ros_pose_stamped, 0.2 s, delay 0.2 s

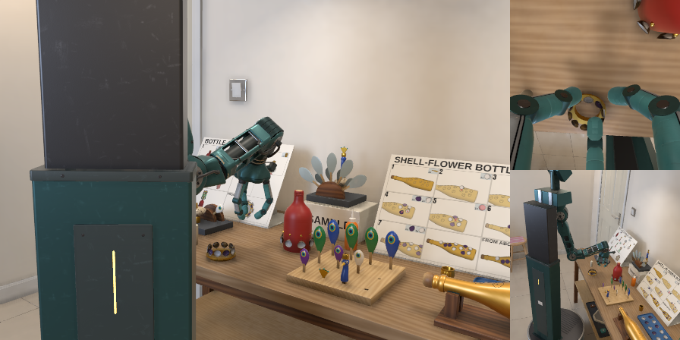R 367 -230 113, 5 7 -100, -95 -32 -7, 34, tips 0 -25 152, 22 13 152, -22 13 153. Base. Camera -835 -166 424, 99 -7 -16, -6 -100 2
pose: {position: {x: 0.3673, y: -0.2304, z: 0.1127}, orientation: {x: -0.811, y: 0.583, z: 0.000, w: 0.045}}
gripper: {position: 0.0341}
thumb: {thumb_x: 0.0000, thumb_y: -0.0254, thumb_z: 0.1524}
index: {index_x: 0.0217, index_y: 0.0126, index_z: 0.1522}
middle: {middle_x: -0.0221, middle_y: 0.0128, middle_z: 0.1526}
base: {forward: 0.0000, left: 0.0000, turn_left: 0.000}

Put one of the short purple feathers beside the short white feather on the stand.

pose: {position: {x: 0.2823, y: -0.2779, z: 0.1173}, orientation: {x: -0.813, y: 0.578, z: 0.007, w: -0.068}}
gripper: {position: 0.0344}
thumb: {thumb_x: 0.0000, thumb_y: -0.0257, thumb_z: 0.1524}
index: {index_x: 0.0219, index_y: 0.0125, index_z: 0.1521}
middle: {middle_x: -0.0223, middle_y: 0.0127, middle_z: 0.1525}
base: {forward: -0.0001, left: 0.0000, turn_left: 0.000}
